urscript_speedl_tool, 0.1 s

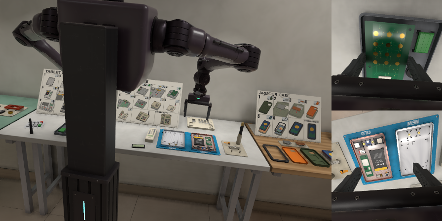R 207 447 1172, 0 100 0, -98 0 18, 110. L -444 578 1226, 0 100 0, -100 0 8, 87. Base. Camera 1400, 3 34 94, 100 -9 0

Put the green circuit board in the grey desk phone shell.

speedl(in_tool([0.000, 0.000, 0.000, 0.00, 0.00, 0.00]), a=5) # right
rq_move(0) # right
speedl(in_tool([0.002, -0.015, -0.001, 0.00, 0.00, 0.00]), a=5) # left
rq_move(67) # left
set_base([0.000, 0.000, 0.00])
